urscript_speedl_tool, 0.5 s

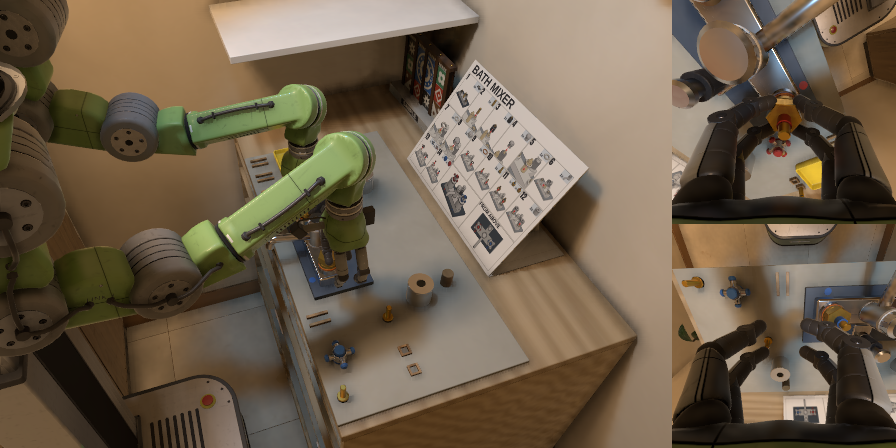R 12 744 607, 0 100 0, -32 0 95, 37, tips 18 -27 147, 18 26 147, -18 26 147, -18 -27 147. L -65 804 834, 0 100 0, -97 0 22, 16, tips 19 17 146, 18 -16 146, -18 -16 146, -18 16 145. Base. Camera 896, 0 72 69, 100 0 0

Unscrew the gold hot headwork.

speedl(in_tool([0.000, 0.000, 0.000, 0.00, 0.00, 0.00]), a=5) # right
rq_move(180) # right
set_thumb([0.000, 0.000, 0.000]) # right
set_index([0.000, 0.000, 0.000]) # right
set_middle([0.000, 0.000, 0.000]) # right
set_ring([0.000, 0.000, 0.000]) # right
speedl(in_tool([0.000, 0.001, -0.001, 0.00, 0.00, -2.17]), a=5) # left
rq_move(252) # left
set_thumb([0.000, 0.000, 0.000]) # left
set_index([0.000, 0.000, 0.000]) # left
set_middle([0.000, 0.000, 0.000]) # left
set_ring([0.000, 0.000, 0.000]) # left
set_base([0.000, 0.000, 0.000])
